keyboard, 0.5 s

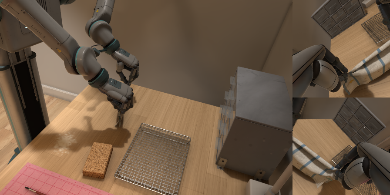R -36 510 604, 7 100 4, 100 -7 -1, 0, tips 16 40 120, 23 53 121, 6 51 121, -8 29 65, -17 31 57. L -25 506 765, 7 100 -5, -99 7 12, 0, tips 16 -40 120, 23 -52 120, 6 -51 122, -8 -28 64, -17 -31 57. Camera 603, 5 60 80, 100 -9 0

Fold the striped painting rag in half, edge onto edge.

R> d7 r2 s1 L> d8 r2
